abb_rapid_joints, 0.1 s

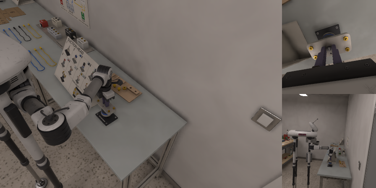R joints 111 101 -87 127 -80 86 36, 504 -275 122, 0 0 -100, -34 -94 0, 18. Torso joints 675. Base. Camera -53 -735 935, 64 29 -71, 50 -86 10
MoveAbsJ [110.7,100.7,-86.9,127.2,-79.7,85.8,36.5], vmax, fine, tool0;
g_MoveTo 18.0;
Set_torso [675.4];
Set_base [0.0,0.0,0.0];

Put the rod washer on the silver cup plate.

MoveAbsJ [110.9,101.1,-86.0,127.0,-78.8,86.2,36.3], vmax, fine, tool0;
Set_base [-0.1,-0.1,0.0];
